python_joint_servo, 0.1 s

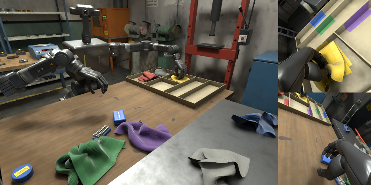R joints 78 64 -49 119 90 -68 2, 471 -197 933, 9 10 -99, 64 76 13, 40, tips 15 19 124, 21 74 125, 4 74 125, -13 75 122, -28 77 109. L joints 96 80 -85 87 91 -58 -3, 526 497 836, -8 2 -100, -98 17 8, 3, tips 13 -42 123, 21 -59 126, 4 -59 126, -13 -54 121, -28 -56 109. Torso joints 171. Base. Camera 1161 -597 1272, -64 65 -42, 72 70 -2
right.servo_j([1.366, 1.126, -0.850, 2.082, 1.577, -1.190, 0.033])
right.gripper.move(0.040)
right.move_thumb(0.015, 0.019, 0.124)
right.move_index(0.021, 0.074, 0.125)
right.move_middle(0.004, 0.074, 0.125)
right.move_ring(-0.013, 0.075, 0.122)
right.move_little(-0.028, 0.077, 0.109)
left.servo_j([1.681, 1.397, -1.489, 1.518, 1.583, -1.016, -0.060])
left.gripper.move(0.003)
left.move_thumb(0.013, -0.042, 0.123)
left.move_index(0.021, -0.059, 0.126)
left.move_middle(0.004, -0.059, 0.126)
left.move_ring(-0.013, -0.054, 0.121)
left.move_little(-0.028, -0.056, 0.109)
torso.move(0.171)
base.move(0.000, 0.000, 0.000)

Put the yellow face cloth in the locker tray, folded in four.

right.servo_j([1.367, 1.125, -0.850, 2.082, 1.577, -1.191, 0.034])
right.move_index(0.021, 0.073, 0.125)
right.move_ring(-0.013, 0.074, 0.122)
left.servo_j([1.667, 1.422, -1.492, 1.542, 1.589, -0.980, -0.063])
left.gripper.move(0.016)
left.move_thumb(0.015, -0.028, 0.125)
left.move_index(0.021, -0.064, 0.125)
left.move_middle(0.004, -0.064, 0.125)
left.move_ring(-0.013, -0.062, 0.121)
left.move_little(-0.028, -0.062, 0.109)
